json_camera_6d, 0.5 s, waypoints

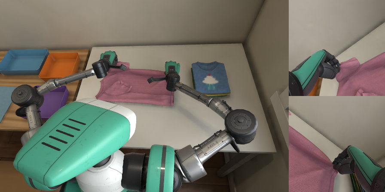R 136 -132 1034, 11 16 98, 3 -99 16, 0, tips 13 40 125, 21 51 126, 4 52 127, -13 47 122, -27 49 109. L -163 -183 1032, 10 19 98, -3 98 -19, 0, tips 16 -46 121, 21 -59 126, 4 -53 123, -12 -51 121, -28 -52 109. Base. Camera 1642, -9 -54 -84
{"right": {"position": [0.136, -0.132, 1.034], "rotation": [-0.993, -0.009, 0.115, 0.027, -0.987, 0.159], "gripper": 0.000, "thumb": [0.013, 0.040, 0.125], "index": [0.021, 0.051, 0.126], "middle": [0.004, 0.052, 0.127], "ring": [-0.013, 0.047, 0.122], "little": [-0.027, 0.049, 0.109]}, "left": {"position": [-0.163, -0.183, 1.032], "rotation": [0.995, 0.007, -0.102, -0.026, 0.981, -0.192], "gripper": 0.000, "thumb": [0.016, -0.046, 0.121], "index": [0.021, -0.059, 0.126], "middle": [0.004, -0.053, 0.123], "ring": [-0.012, -0.051, 0.121], "little": [-0.028, -0.052, 0.109]}, "base": [0.000, 0.000, 0.000]}

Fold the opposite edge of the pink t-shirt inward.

{"right": {"position": [0.135, -0.129, 1.031], "rotation": [-0.993, -0.006, 0.119, 0.021, -0.992, 0.124], "gripper": 0.000, "thumb": [0.019, 0.072, 0.109], "index": [0.019, 0.033, 0.117], "middle": [0.005, 0.041, 0.121], "ring": [-0.013, 0.047, 0.122], "little": [-0.027, 0.049, 0.109]}, "left": {"position": [-0.163, -0.176, 1.026], "rotation": [0.995, 0.007, -0.101, -0.023, 0.987, -0.158], "gripper": 0.000, "thumb": [0.018, -0.065, 0.111], "index": [0.020, -0.041, 0.119], "middle": [0.005, -0.049, 0.122], "ring": [-0.012, -0.051, 0.121], "little": [-0.028, -0.052, 0.109]}, "base": [0.000, 0.000, 0.000]}
